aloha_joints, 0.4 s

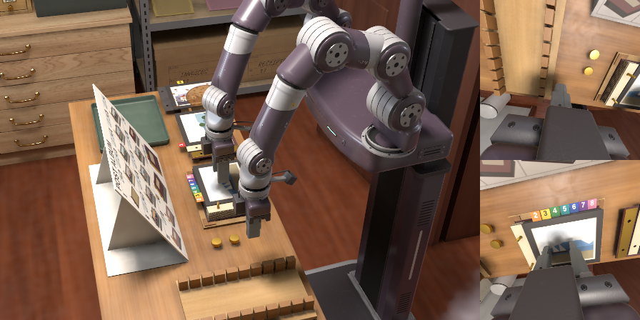R joints -27 34 29 89 1 29 29, 418 -3 943, -2 0 -100, -5 -100 0, 37. L joints 9 24 32 99 1 26 -13, 419 248 967, -1 -1 -100, -6 -100 1, 0. Torso joints 791. Base. Camera 842 1343 2129, -26 -73 -63, -95 32 2
[0.163, 0.418, 0.553, 1.724, 0.010, 0.451, -0.231, 0.00, -0.473, 0.591, 0.498, 1.558, 0.021, 0.507, 0.505, 0.39, 0.791, 0.000, 0.000, 0.000]

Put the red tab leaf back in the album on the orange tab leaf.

[0.162, 0.418, 0.553, 1.725, 0.008, 0.451, -0.230, 0.04, -0.245, 0.513, 0.547, 1.659, -0.002, 0.433, 0.298, 0.33, 0.791, 0.000, 0.000, 0.000]
